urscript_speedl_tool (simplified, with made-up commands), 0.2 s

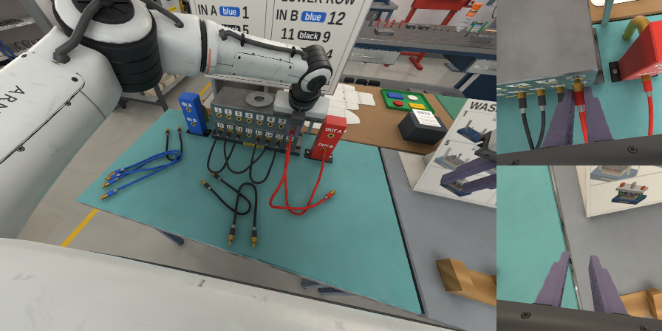R 503 336 212, 17 96 23, 80 0 -59, 30. L 148 373 436, 11 92 38, 96 0 -28, 15. Base. Head 10 52. Camera 1365, 0 79 62, 100 0 0

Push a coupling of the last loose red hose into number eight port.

right: speedl(in_tool([0.000, 0.000, 0.000, 0.00, 0.00, 0.00]), a=5)
right: rq_move(195)
left: speedl(in_tool([0.011, -0.002, 0.005, 0.00, 0.00, 0.00]), a=5)
left: rq_move(255)
set_base([0.000, 0.000, 0.00])
set_head([0.00, 0.00])
